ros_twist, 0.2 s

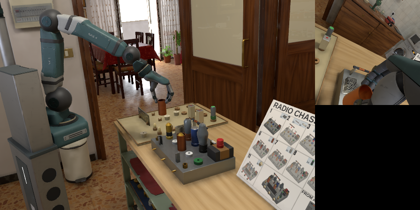R 372 -349 1034, 0 0 -100, 64 -77 0, 28, tips 15 23 124, 21 65 126, 4 67 125. Base. Camera -462 -1239 1422, 64 70 -32, 72 -69 -8

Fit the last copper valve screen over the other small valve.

twist: {linear: {x: -0.033, y: -0.142, z: -0.007}, angular: {x: -0.01, y: 0.01, z: -0.23}}
gripper: {position: 0.013}
thumb: {thumb_x: 0.000, thumb_y: 0.000, thumb_z: 0.000}
index: {index_x: 0.000, index_y: 0.000, index_z: 0.000}
middle: {middle_x: 0.000, middle_y: 0.000, middle_z: 0.000}
cmd_vel: {linear: {x: 0.000, y: 0.000}, angular: {z: 0.00}}
